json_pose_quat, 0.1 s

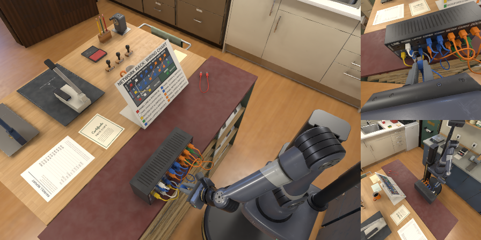R 271 -340 1022, 0 -75 -67, -100 -5 5, 15. Base. Camera 574 -153 2005, -47 -33 -82, -58 82 0
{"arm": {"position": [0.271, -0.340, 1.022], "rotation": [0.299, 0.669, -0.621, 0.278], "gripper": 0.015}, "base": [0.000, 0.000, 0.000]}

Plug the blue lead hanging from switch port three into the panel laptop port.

{"arm": {"position": [0.270, -0.359, 1.017], "rotation": [0.291, 0.647, -0.645, 0.285], "gripper": 0.000}}
